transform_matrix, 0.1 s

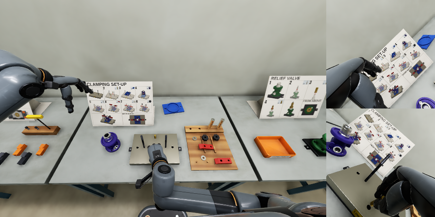R 375 27 76, 25 2 -97, 95 19 25, 2, tips 17 36 123, 24 53 123, 6 56 125, -14 43 56. L 522 318 345, 0 0 -100, -98 22 0, 96, tips 17 13 122, 29 -106 123, 6 -107 125, -18 -107 121. Base. Head -4 47. Camera 130 -5 686, 68 -4 -73, -6 -100 0
right matrix: -0.186 0.951 0.247 0.375 0.982 0.186 0.022 0.027 -0.025 0.247 -0.969 0.076; gripper: 0.002; thumb: 0.017 0.036 0.123; index: 0.024 0.053 0.123; middle: 0.006 0.056 0.125; ring: -0.014 0.043 0.056
left matrix: -0.220 -0.976 -0.001 0.522 -0.976 0.220 0.002 0.318 -0.002 0.002 -1.000 0.345; gripper: 0.096; thumb: 0.017 0.013 0.122; index: 0.029 -0.106 0.123; middle: 0.006 -0.107 0.125; ring: -0.018 -0.107 0.121
base: 0.000 0.000 0.000
head: -0.064 0.819

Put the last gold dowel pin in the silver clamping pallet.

right matrix: -0.185 0.945 0.268 0.376 0.982 0.185 0.029 0.028 -0.022 0.268 -0.963 0.069; gripper: 0.000; thumb: 0.016 0.043 0.121; index: 0.024 0.052 0.123; middle: 0.006 0.049 0.121; ring: -0.013 0.043 0.057
left matrix: -0.220 -0.976 -0.001 0.521 -0.976 0.220 0.002 0.318 -0.002 0.002 -1.000 0.345
head: -0.065 0.819
